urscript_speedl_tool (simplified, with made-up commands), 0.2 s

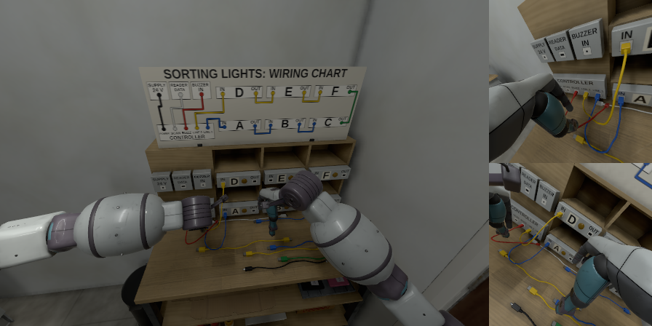R 81 505 494, -8 100 3, -27 -5 96, 69, tips 22 -3 153, 21 118 154, 9 55 93. L -183 561 508, 9 97 22, 75 8 -66, 10, tips 21 -36 153, 24 -79 155, 9 -54 92. Base. Head 0 29. Camera 696, 0 48 88, 100 0 0

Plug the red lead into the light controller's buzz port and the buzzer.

right: speedl(in_tool([-0.019, -0.022, 0.040, 0.06, 0.19, 0.30]), a=5)
right: rq_move(109)
right: set_thumb([0.000, 0.000, 0.000])
right: set_index([0.000, 0.000, 0.000])
right: set_middle([0.000, 0.000, 0.000])
left: speedl(in_tool([0.014, 0.014, 0.025, 0.00, 0.09, -0.04]), a=5)
left: rq_move(233)
left: set_thumb([0.000, 0.000, 0.000])
left: set_index([0.000, 0.000, 0.000])
left: set_middle([0.000, 0.000, 0.000])
set_base([0.000, 0.000, 0.00])
set_head([0.00, 0.00])
